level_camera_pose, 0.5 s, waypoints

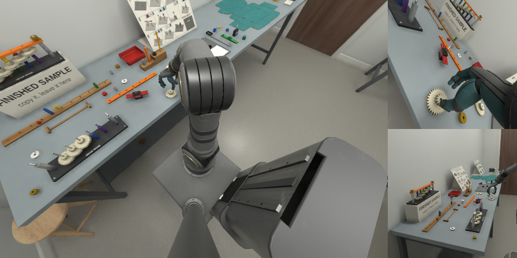R -128 485 477, -1 100 -1, -91 0 41, 37, tips 13 15 104, 20 64 105, 5 64 105. Base. Camera 551, 0 90 44, 100 0 0
R468621369499600499409500541037t500500500i500500500m500500500 B500500500

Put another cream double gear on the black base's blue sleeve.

R469632371500600500410500543037i501501500
